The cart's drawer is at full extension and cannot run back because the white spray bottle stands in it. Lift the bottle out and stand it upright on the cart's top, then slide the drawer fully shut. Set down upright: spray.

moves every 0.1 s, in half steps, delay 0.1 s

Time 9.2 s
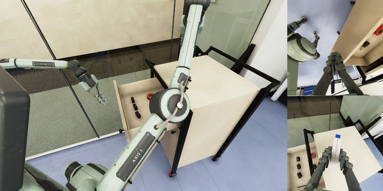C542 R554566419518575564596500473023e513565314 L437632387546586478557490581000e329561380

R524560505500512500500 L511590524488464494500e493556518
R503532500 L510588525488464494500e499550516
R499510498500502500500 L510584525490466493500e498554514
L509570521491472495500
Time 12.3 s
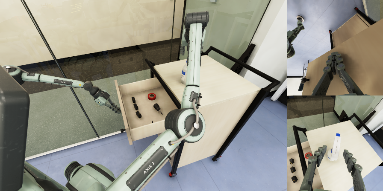C542 R554570411522574564594500467059e524576306 L453659398562578486521500598000e340579389

R470462438 L606502532497490482500
R463476432e527514466 L606502532498488481500
R458484432e526518465 L604502533498488481500
R459490433 L606502532499488483500
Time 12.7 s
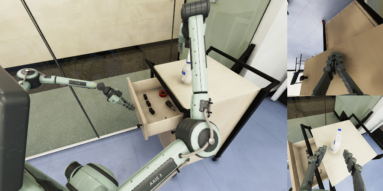C542 R547564399523574564594500467059e529577299 L473660404571570489515501599000e351585391

R461492436 L606500532501488482500
R467494447 L606500532500490480500
R475494464 L606500532498490481500
R487498483 L606500532499488483500
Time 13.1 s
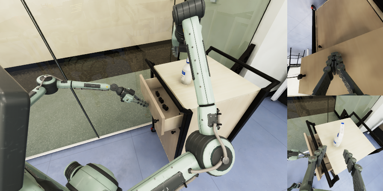C542 R539562386523574564594500467059e534580291 L497660411580560494507501600000e368596392

L604502531501488482500
R500502500 L591502526502490483500
R500502500 L573500522501492489500
L551500517501494492500
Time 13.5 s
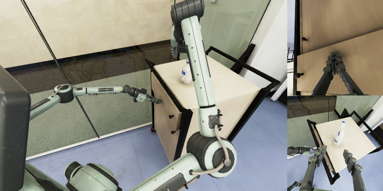C542 R538562385522574563594500467059e534580290 L518661417587549500500500600000e387608387

L533500510
L516502505
L507502502
hold
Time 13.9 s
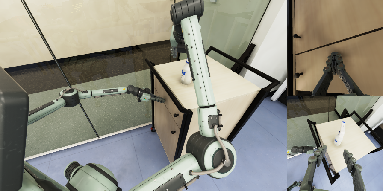C542 R538562384522574563594500467059e534580290 L523661419588547501498500600000e395612383

L507502502500498500500
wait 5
R502502503
hold
hold
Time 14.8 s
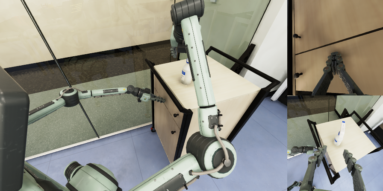C542 R538562385522574563594500467059e534580290 L523661419588547502498500600000e394612383

R503502500
hold
L496500498500500500540
L475498494500500500540
L448496485501500502540
L425490477500500500540e413458534
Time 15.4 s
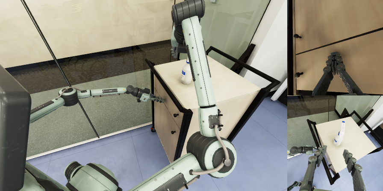C542 R539562385522574563594500467059e534580290 L520660418588547502497500600001e387609386

L420492475500500500540
L429494479498502501534
L451498482498502501500
L477498493
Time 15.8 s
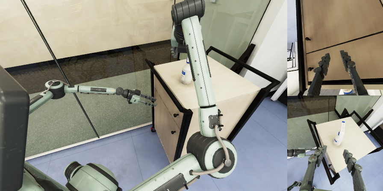C542 R539562385522574563594500467059e534580290 L504658414588547503497500600050e372601391

L495500496
hold
hold
hold
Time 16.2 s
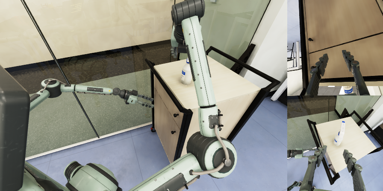C542 R539562385522574563594500467059e534580290 L503658413588547503497500600050e371601391

hold
hold
hold
hold
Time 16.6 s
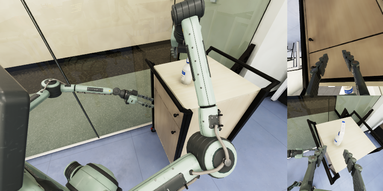C542 R539562385522574563594500467059e534580290 L503658413588547502497500600050e371601391

hold
hold
hold
hold
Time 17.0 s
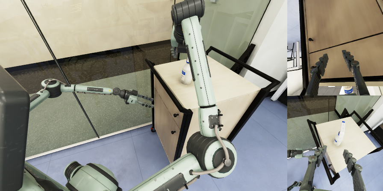C542 R539562385522574563594500467059e534580290 L503658413588547502497500600050e371601391

done
